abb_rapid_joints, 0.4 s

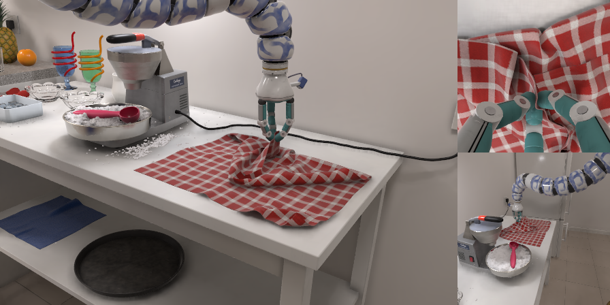R joints 45 11 -19 16 -33 -33 111, 745 -447 75, 4 -4 -100, -76 -65 0, 0, tips 0 -5 147, 8 7 148, -5 3 147. Torso joints 828. Camera -137 -893 406, 78 51 -36, 56 -83 3
MoveAbsJ [45.4,11.5,-19.3,15.7,-32.7,-33.0,110.8], vmax, fine, tool0;
g_MoveTo 0.0;
Set_thumb [0.0,-4.6,147.4];
Set_index [7.9,7.0,148.0];
Set_middle [-5.2,3.5,147.5];
Set_torso [827.7];

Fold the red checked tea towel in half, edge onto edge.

g_MoveTo 53.7;
Set_thumb [0.0,29.2,120.1];
Set_index [-32.8,-18.4,105.6];
Set_middle [33.1,-19.1,105.9];
